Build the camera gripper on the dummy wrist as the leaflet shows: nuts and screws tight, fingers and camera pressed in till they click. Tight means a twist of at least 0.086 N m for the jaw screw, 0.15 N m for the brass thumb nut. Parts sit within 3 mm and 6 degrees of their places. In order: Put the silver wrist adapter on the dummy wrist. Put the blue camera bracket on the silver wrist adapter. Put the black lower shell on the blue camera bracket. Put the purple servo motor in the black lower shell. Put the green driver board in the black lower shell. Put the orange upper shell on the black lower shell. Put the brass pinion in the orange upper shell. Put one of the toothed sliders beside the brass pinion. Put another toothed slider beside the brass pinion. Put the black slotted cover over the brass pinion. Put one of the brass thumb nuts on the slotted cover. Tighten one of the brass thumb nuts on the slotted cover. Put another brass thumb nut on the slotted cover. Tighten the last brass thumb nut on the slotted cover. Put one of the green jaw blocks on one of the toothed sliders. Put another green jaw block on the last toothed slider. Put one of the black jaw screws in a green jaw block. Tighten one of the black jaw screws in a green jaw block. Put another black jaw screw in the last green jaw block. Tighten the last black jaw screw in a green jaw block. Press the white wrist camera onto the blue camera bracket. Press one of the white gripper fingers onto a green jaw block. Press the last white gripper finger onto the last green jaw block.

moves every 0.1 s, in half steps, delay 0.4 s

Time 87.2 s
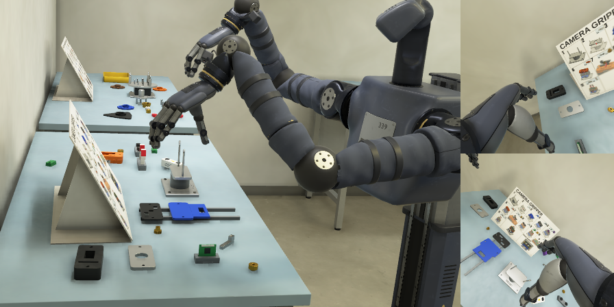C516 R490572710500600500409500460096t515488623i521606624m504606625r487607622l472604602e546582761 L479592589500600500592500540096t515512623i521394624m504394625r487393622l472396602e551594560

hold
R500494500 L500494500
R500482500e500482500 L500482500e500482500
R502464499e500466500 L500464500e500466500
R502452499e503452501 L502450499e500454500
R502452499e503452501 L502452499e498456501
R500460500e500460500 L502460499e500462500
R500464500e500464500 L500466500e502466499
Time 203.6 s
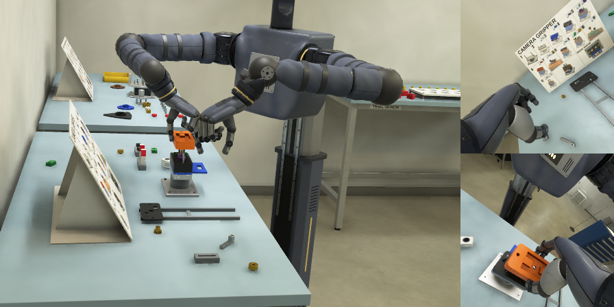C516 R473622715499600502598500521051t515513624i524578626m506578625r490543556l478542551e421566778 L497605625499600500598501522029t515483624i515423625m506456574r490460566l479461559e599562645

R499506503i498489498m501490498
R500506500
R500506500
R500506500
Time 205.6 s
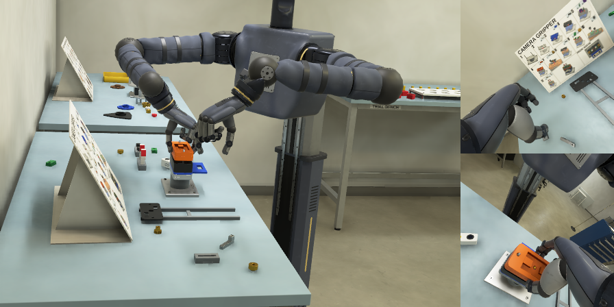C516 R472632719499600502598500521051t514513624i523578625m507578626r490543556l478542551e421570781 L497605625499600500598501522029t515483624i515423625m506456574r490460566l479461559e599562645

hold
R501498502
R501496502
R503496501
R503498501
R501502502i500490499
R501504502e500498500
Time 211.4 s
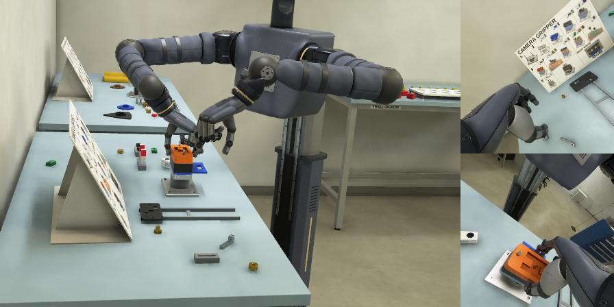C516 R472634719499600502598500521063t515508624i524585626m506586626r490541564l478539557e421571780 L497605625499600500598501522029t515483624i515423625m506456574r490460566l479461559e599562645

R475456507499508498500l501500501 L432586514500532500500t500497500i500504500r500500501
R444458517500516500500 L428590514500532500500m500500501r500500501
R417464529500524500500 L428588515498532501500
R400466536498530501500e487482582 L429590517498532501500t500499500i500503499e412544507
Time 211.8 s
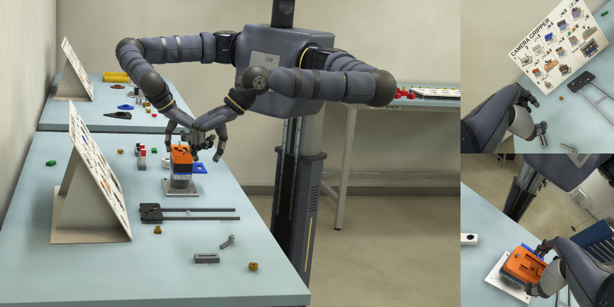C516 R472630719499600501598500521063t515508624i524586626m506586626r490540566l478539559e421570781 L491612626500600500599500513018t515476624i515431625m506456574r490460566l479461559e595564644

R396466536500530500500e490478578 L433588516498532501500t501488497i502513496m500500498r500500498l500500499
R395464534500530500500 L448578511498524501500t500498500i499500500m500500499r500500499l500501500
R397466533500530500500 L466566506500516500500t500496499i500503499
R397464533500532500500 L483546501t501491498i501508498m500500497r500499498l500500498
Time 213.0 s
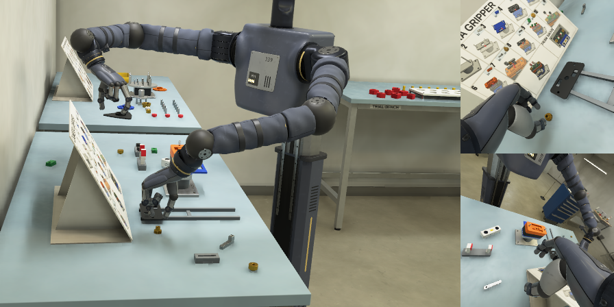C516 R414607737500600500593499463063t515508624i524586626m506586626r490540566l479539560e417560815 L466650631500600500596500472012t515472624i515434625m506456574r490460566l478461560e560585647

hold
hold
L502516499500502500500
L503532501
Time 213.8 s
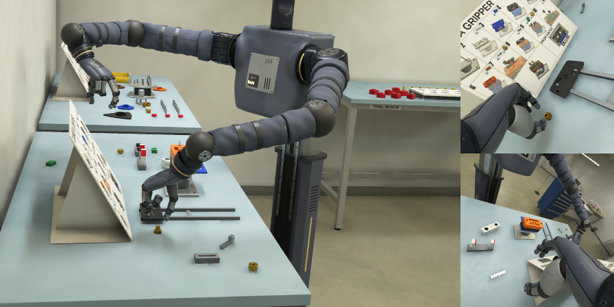C516 R407605739500600500590500457063t515508624i524586626m506586626r490540566l479539560e417558817 L466652630500600500596500472013t515473624i515434625m506456574r490460566l478461560e560586647

L501512502
hold
hold
hold
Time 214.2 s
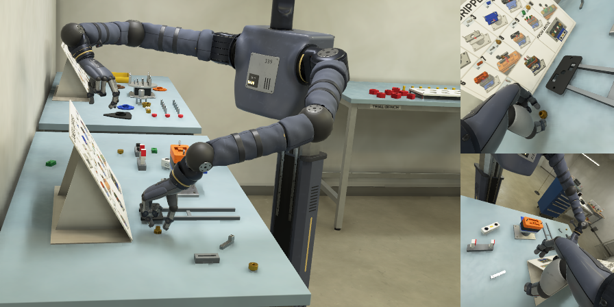C516 R407605739500600500590500457063t515508624i524586626m506586626r490540566l479539560e417558816 L466658630499600500596501472013t515473624i515434625m506456574r490460566l478461560e559590648

Lt500495500i500505500
hold
Li500505500
Lt500496500i501505500
Lt500496500i501505500
Li501505500
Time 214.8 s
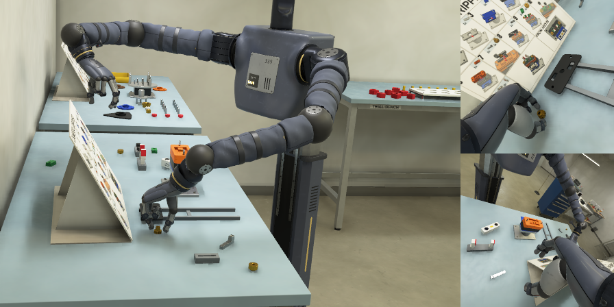C516 R407605739500600500590500457063t515508624i524586626m506586626r490540566l479539560e417558816 L466659631499600500596501472012t515472624i515435625m506456574r490460566l478461560e559590649

Lt499500500i500501500
Lt500496499i500505498m500500499r500500499l501500499
Lt501492497i501509496m500500497r500500497l501500497
Li501508497
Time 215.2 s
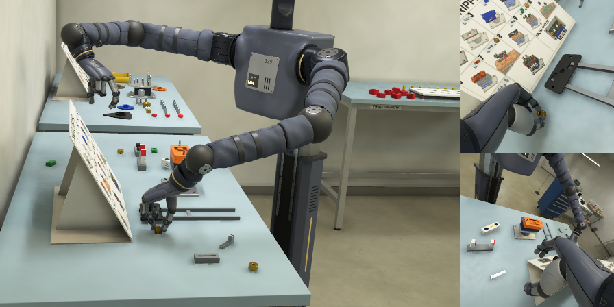C516 R407605739500600500590500457063t515508624i524586626m506586626r490540566l479539560e417558816 L466659631499600500596501472003t515467624i516441626m506456574r490460566l478461560e559590649

Lt501491498i501508498m500500497r500500497
Lt501491498m500500497r500500497l501499497
Lm500500497
Lm500500497r500500497
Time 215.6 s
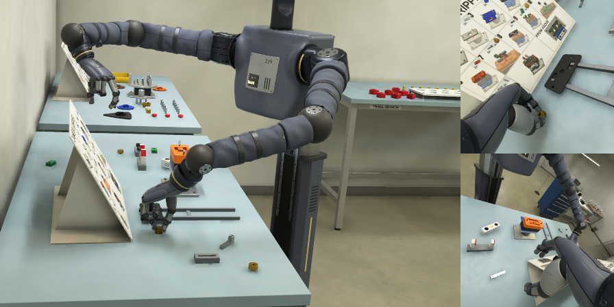C516 R407605739500600500590500457063t515508624i524586626m506586626r490540566l479539560e417558816 L466659631499600500596501472002t515466624i516443625m506456573r490460565l479461559e559590649

Lm500500497r500500497l500500498
hold
Lm500500497r500499497l500500498
hold
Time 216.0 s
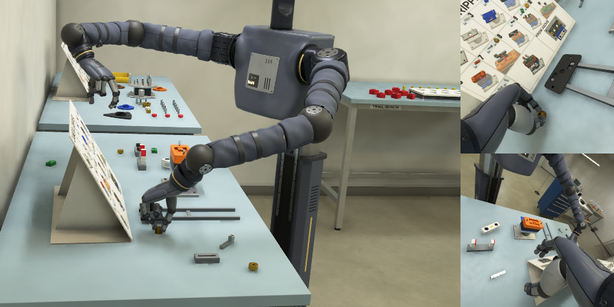C516 R407605739500600500590500457063t515508624i524586626m506586626r490540566l479539560e417558816 L466659631499600500596501472001t515466624i516443626m507456570r490460561l479461555e559590649

Lm500500497l500499499
L500492500
L500480500m500499498r499499499l500499499
L499456498
L500432500
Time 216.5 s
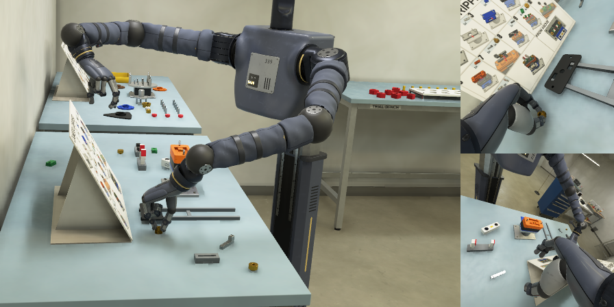C516 R407605739500600500590500457063t515508624i524586626m506586626r490540566l479539560e417558816 L466659631499600500596501472001t515466624i516443626m507456565r491459557l479460552e559590649

L502408499r500498499l500499499e514450483
L500388500e514438483
L502374504
L501372513502502499500
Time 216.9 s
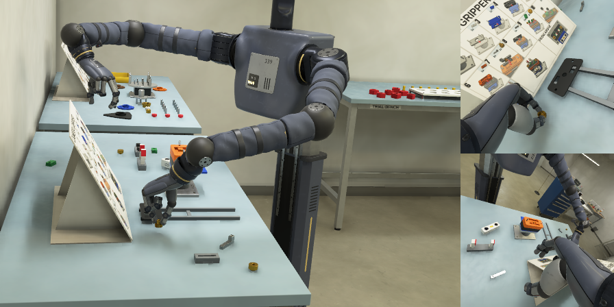C516 R407605739500600500590500457063t515508624i524586626m506586626r490540566l479539560e417558816 L466652630499600500596501472002t515466624i516443626m507455563r490459556l478459551e560588648

L504394540502506499500
L508434584500512500500
L512470615500514500500e522480495
L511490628500516500500e512484497
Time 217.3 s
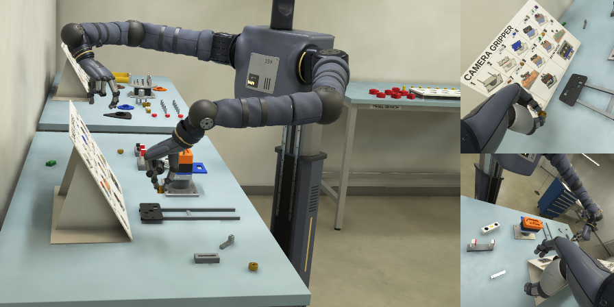C516 R407605739500600500590500457063t515508624i524586626m506586626r490540566l479539560e417558816 L466628631499600500596501472002t515466624i516443626m507455563r490457556l478458550e564577644

L512498630502516499500
L510502631502516499500
L510500631502516499500
L512500630500518500500
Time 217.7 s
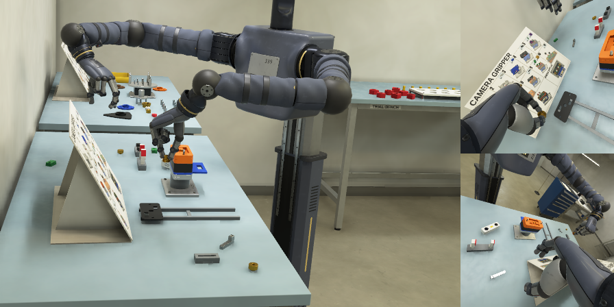C516 R407605739500600500590500457063t515508624i524586626m506586626r490540566l479539560e417558816 L467616650499600500593501464002t515466624i516443626m507455563r490457556l478458550e568570643

L512500630500518500500e469496504
L512498630502516499500e456490508
L512498630502516499500e446492512
L512500630500516500500e441498514
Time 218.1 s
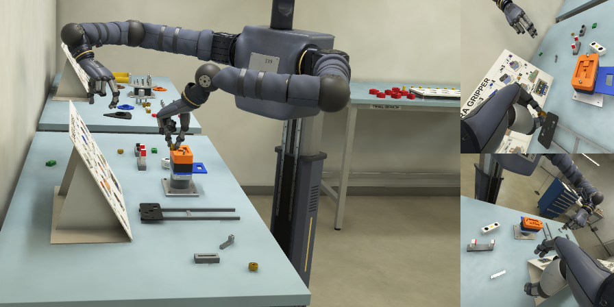C516 R407605739500600500590500457063t515508624i524586626m506586626r490540566l479539560e417558816 L469616678499600500588500453002t515466624i516443626m507455563r490457556l478458550e567569643

L509514607501514502500e446506517
L506540569503510501500
L503550533
L503544512500502500500
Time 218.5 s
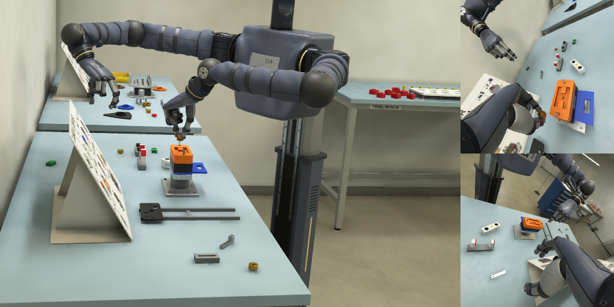C516 R407605739500600500590500457063t515508624i524586626m506586626r490540566l479539560e417558816 L471616706500600500582500442002t515466624i516443626m507455563r490457556l478458550e558567645

L501526502
L500510500
hold
hold
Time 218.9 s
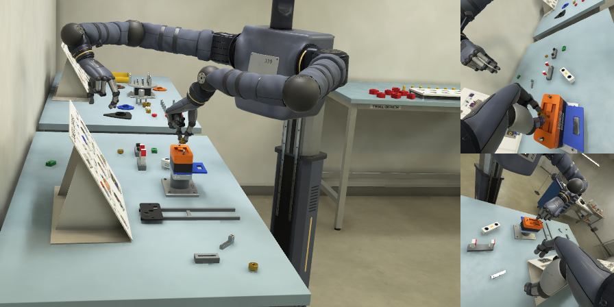C516 R407605739500600500590500457063t515508624i524586626m506586626r490540566l479539560e417558816 L472623719499600501578501438002t515466624i516443626m507455563r490457556l478458550e549571648

hold
hold
hold
hold
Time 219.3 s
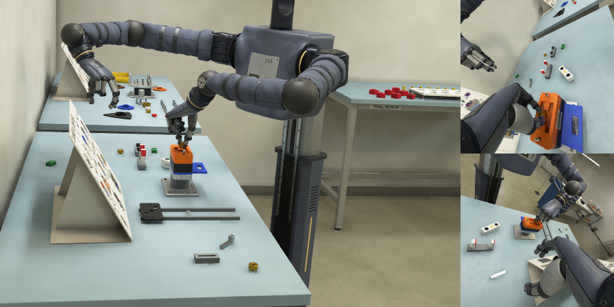C516 R407605739500600500590500457063t515508624i524586626m506586626r490540566l479539560e417558816 L472626719499600500578501437002t515466624i516443626m507455563r490457556l478458550e548573648

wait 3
L498502501
L498506501500498500500
L499508503
L501506502
L500506500
L499506498
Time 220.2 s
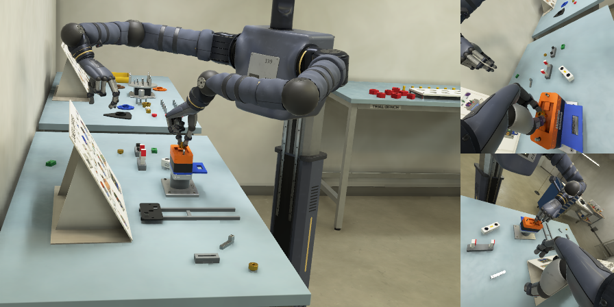C516 R407605739500600500590500457063t515508624i524586626m506586626r490540566l479539560e417558816 L472626719499600500578501437002t515466624i516443626m507455563r490457556l478458550e548573648

L500506500
L500506500
hold
hold
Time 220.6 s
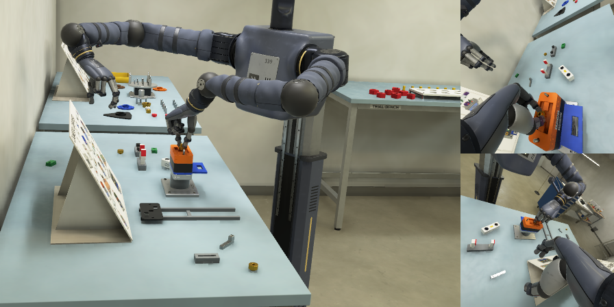C516 R407605739500600500590500457063t515508624i524586626m506586626r490540566l479539560e417558816 L472627719499600500578501438002t515466624i516443626m507455563r490457556l478458550e548574648

hold
hold
hold
L503506501
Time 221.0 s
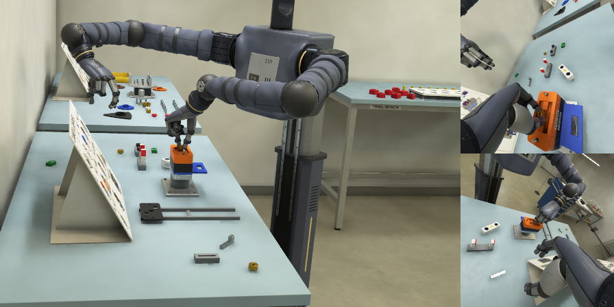C516 R407605739500600500590500457063t515508624i524586626m506586626r490540566l479539560e417558816 L471628719499600500578501438002t515465624i516443626m507455563r490457556l478458550e548575648

L503510501
hold
hold
hold
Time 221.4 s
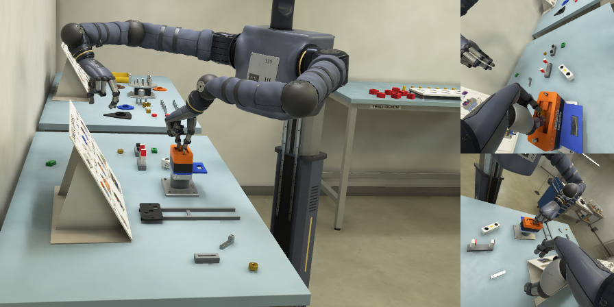C516 R407605739500600500590500457063t515508624i524586626m506586626r490540566l479539560e417558816 L472628719499600500578501438002t515465624i516443626m507455563r490457556l478458550e548575648

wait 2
Lt501496499i501504499
Lt500501500i500501500
Lt500502500i500498500
Lt500503500i500497500
Lt500503500i499495500
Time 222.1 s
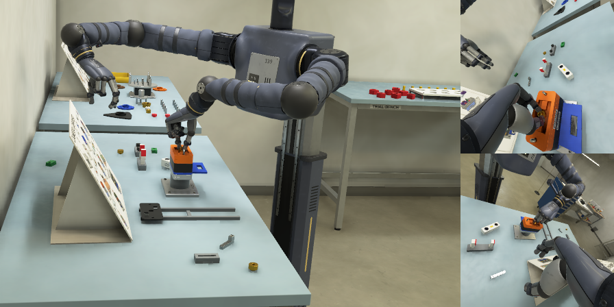C516 R407605739500600500590500457063t515508624i524586626m506586626r490540566l479539560e417558816 L472630719499600500578501438002t515466624i516443626m507455563r490457556l478458550e548575648

hold
Lt500503500i499495500
Li499495501
Lt500499500i499495501
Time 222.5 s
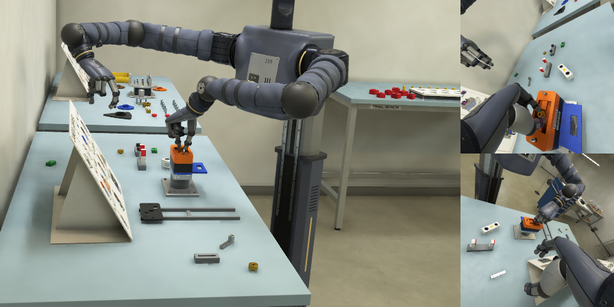C516 R407605739500600500590500457063t515508624i524586626m506586626r490540566l479539560e417558816 L472630719499600500578501438004t515468624i516443625m507455563r490457556l478458550e548575648

Li499494501
hold
Li499494501
Li499496501m500500502r500501501l500501501
L500494500t500504500i500497500m500499504r500501502l501503503
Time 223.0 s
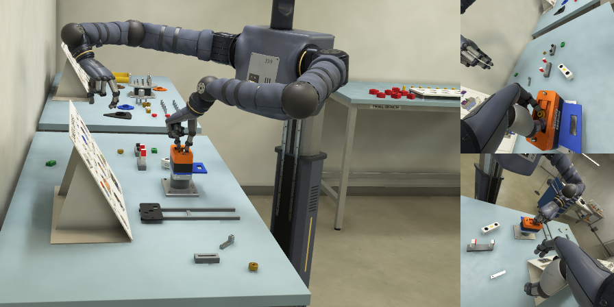C516 R407605739500600500590500457063t515508624i524586626m506586626r490540566l479539560e417558816 L472630719499600500578501438008t515471624i516441625m507455563r490457556l478458550e548575648

L500480500t500505500m500500505r500502506l500501504
L504466489500504500500t500504500i500500499m500501508r500501504l500501503
L512460471500512500500t500501500r500503504l500500506
L523466442500524500500m499500503r500501505
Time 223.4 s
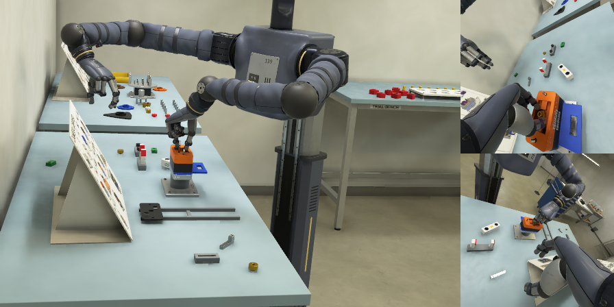C516 R407605739500600500590500457063t515508624i524586626m506586626r490540566l479539560e417558816 L472630719499600500578501438010t515470625i515434626m507455564r490457556l478459551e548575648

L537484408500538500500m499500502
L545496387500546500500r500499503
L548500379502550499500
L548500379501552497500m500500502r500500501
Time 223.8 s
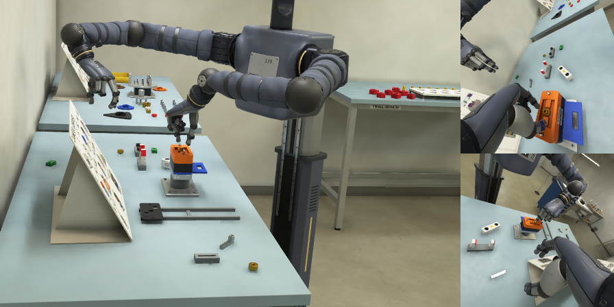C516 R407605739500600500590500457063t515508624i524586626m506586626r490540566l479539560e417558817 L473623715499600500574501433014t515474625i515433625m507456572r490460562l478461557e551572647

L547502382499552498500e535504496
L547502382499550498500m500500501e523496497
L548500379499550498500e510492498
L548500379497552499500
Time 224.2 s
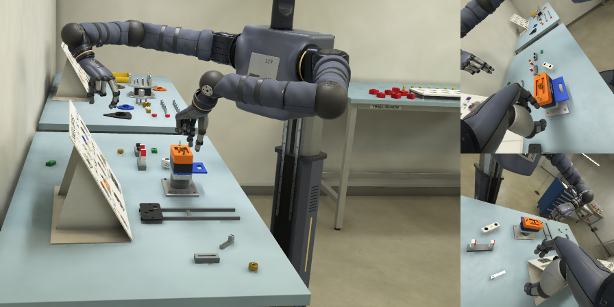C516 R407605739500600500590500457063t515508624i524586626m506586626r490540566l479539560e417558817 L483621692499600501548501412014t515473625i515433625m506456573r490460565l478460559e566573644

L548502379497552499500
L548502379498552496500
L548502379498552496500e470486502
L547506382497550497500e468482503
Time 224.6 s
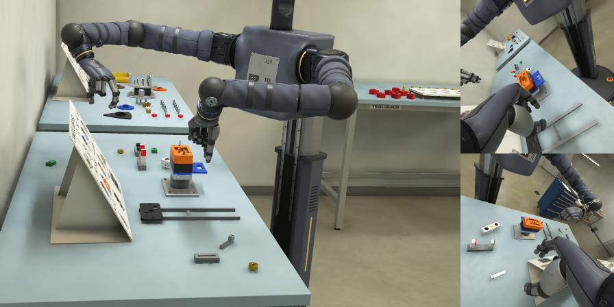C516 R407605739500600500590500457063t515508624i524586626m506586626r490540566l479539560e417558817 L494621667499600501513501401014t515473625i515433625m506456574r490460566l478460559e572573643

L548514384497550497500e465468504
L541542402497542497500e457478505
L526578434497526497500e462514508
L513606468497514497500e470540511
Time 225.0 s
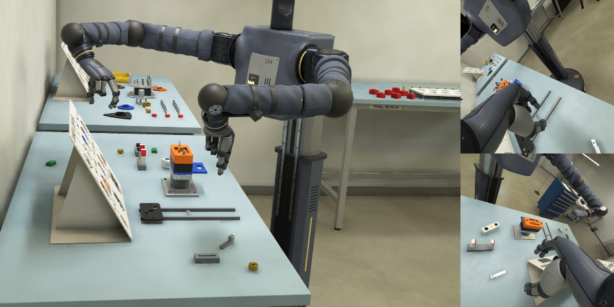C516 R407605739500600500590500457063t515508624i524586626m506586626r490540566l479539560e417558817 L505622641499600502475501403014t515473625i515433625m506456574r490460566l478460559e569572643

L506606489e476548510
L501580497e481536510
L503556501e488526507
L501530502
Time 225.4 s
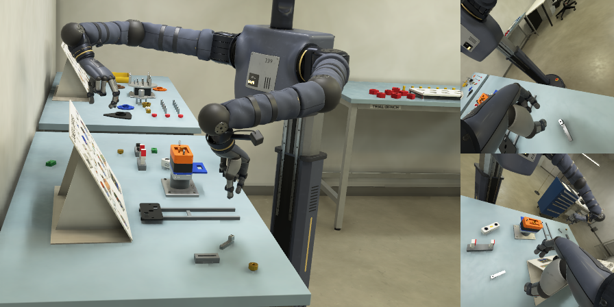C516 R407605739500600500590500457063t515508624i524586626m506586626r490540566l479539560e417558816 L512634624500600501452501412014t515473625i515433625m506456574r490460566l478460559e561569644

L500512500
hold
hold
hold
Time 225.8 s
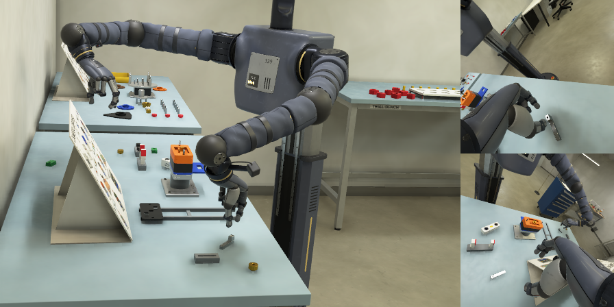C516 R407605739500600500590500457063t515508624i524586626m506586626r490540566l479539560e417558816 L513649623500600501451501413014t515473625i515433625m506456574r490460566l478460559e557578646

hold
L498514501
L497528499
L497532499
L500524500
L500520500
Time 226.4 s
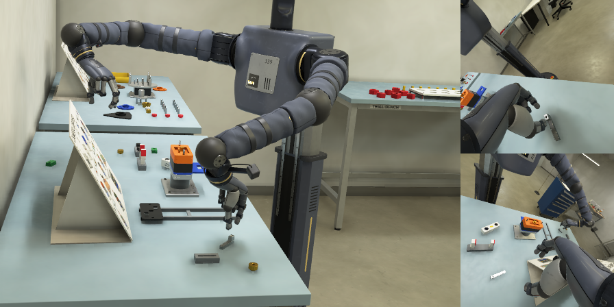C516 R407605739500600500590500457063t515508624i524586626m506586626r490540566l479539560e417558816 L513650623500600500451500413014t515473625i515433625m506456574r490460566l478460559e557579646

L500518500
L500512500
hold
L500500500
